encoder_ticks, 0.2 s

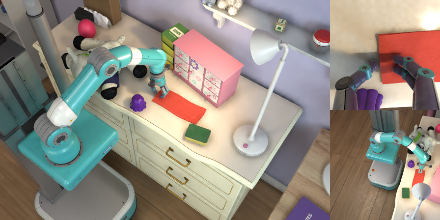R joints -78 50 78 -19 60 60, 168 465 815, 4 0 -100, 100 7 4, 23, tips 0 -19 122, 10 18 123, -10 18 123. Torso joints 500. Camera 758 -256 2062, -34 44 -83, 80 60 -1
1161,2615,2940,1834,2727,2729,23,0,-19,122,10,18,123,-10,18,123,500

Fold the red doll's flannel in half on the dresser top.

1162,2620,2939,1836,2723,2729,23,0,-19,122,10,19,123,-10,19,123,500
